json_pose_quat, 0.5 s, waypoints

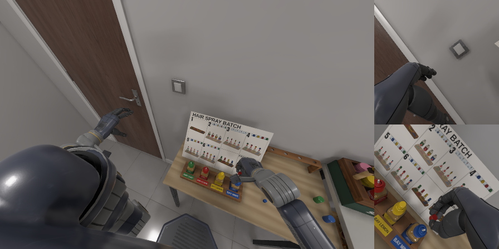R 398 -109 163, 3 1 -100, 96 29 3, 6, tips 15 36 124, 24 58 125, 6 57 125, -10 41 57, -22 41 52. L 365 452 293, 71 1 -71, -71 -1 -71, 96, tips 15 12 123, 21 -106 124, 4 -106 125, -13 -107 122, -28 -104 102. Base. Camera 105 31 733, 62 26 -74, 39 -92 0
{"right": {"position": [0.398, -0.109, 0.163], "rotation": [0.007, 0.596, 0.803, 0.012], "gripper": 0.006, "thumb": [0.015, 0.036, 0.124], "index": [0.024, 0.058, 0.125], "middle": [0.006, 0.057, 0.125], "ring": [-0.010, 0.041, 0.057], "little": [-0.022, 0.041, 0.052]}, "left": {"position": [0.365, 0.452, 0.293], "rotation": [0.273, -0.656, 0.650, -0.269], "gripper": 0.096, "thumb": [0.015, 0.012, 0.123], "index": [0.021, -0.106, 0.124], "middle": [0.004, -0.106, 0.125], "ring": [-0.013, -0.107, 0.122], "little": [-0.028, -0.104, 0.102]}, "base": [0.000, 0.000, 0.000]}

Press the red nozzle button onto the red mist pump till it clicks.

{"right": {"position": [0.385, 0.002, 0.188], "rotation": [0.013, 0.564, 0.825, 0.021], "gripper": 0.000, "thumb": [0.016, 0.047, 0.120], "index": [0.022, 0.051, 0.123], "middle": [0.006, 0.051, 0.122], "ring": [-0.010, 0.042, 0.056], "little": [-0.022, 0.042, 0.051]}, "left": {"position": [0.365, 0.453, 0.293]}}
